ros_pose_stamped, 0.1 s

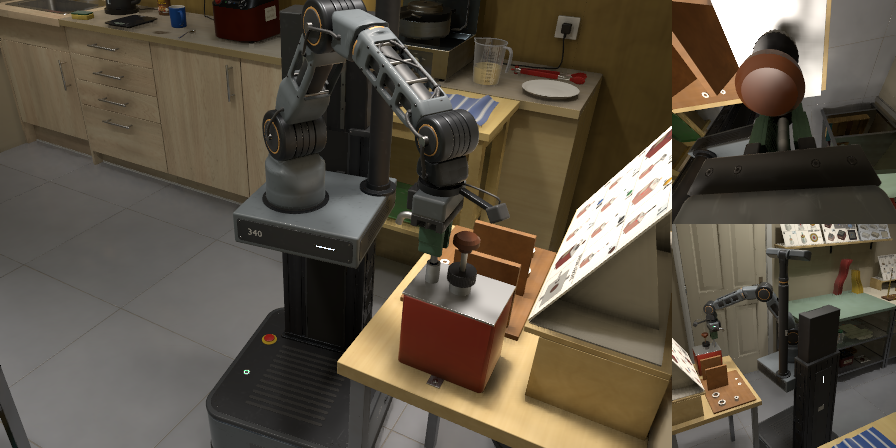R 365 385 227, -1 0 -100, 99 -16 -1, 20. Base. Camera 1191 515 748, -81 -29 -51, -35 94 1
pose: {position: {x: 0.3649, y: 0.3854, z: 0.2273}, orientation: {x: -0.762, y: -0.648, z: 0.003, w: 0.002}}
gripper: {position: 0.0198}
base: {forward: 0.0000, left: 0.0000, turn_left: 0.000}

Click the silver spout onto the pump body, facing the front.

pose: {position: {x: 0.3649, y: 0.3855, z: 0.2221}, orientation: {x: -0.762, y: -0.648, z: 0.002, w: 0.002}}
gripper: {position: 0.0145}
